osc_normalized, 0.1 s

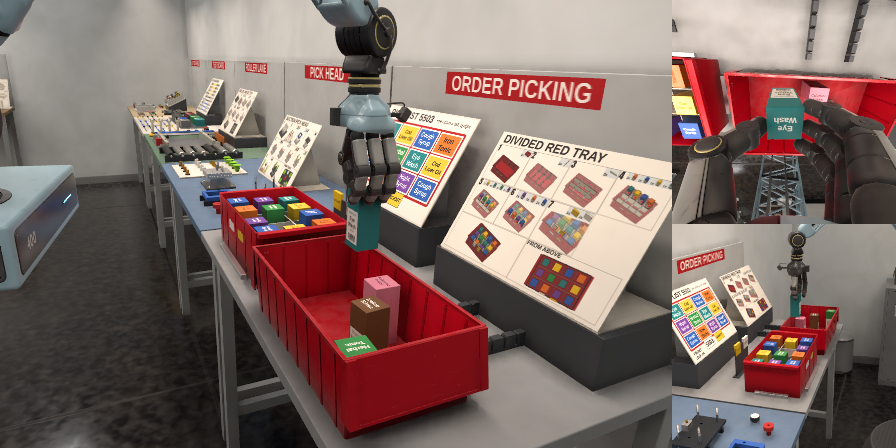R 684 133 279, 0 -3 -100, 15 -99 3, 43, tips 0 -33 176, 30 32 178, 0 33 178, -30 27 177. Base. Camera 380 -726 508, 27 91 -31, 96 -28 2

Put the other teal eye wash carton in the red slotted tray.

[-0.041, 0.145, 0.011, 0.000, 0.000, 0.000, 0.64, 0.000, 0.000, 0.000, 0.000, 0.000, 0.000, 0.000, 0.000, 0.000, 0.000, 0.000, 0.000, 0.000, 0.000, 0.000]
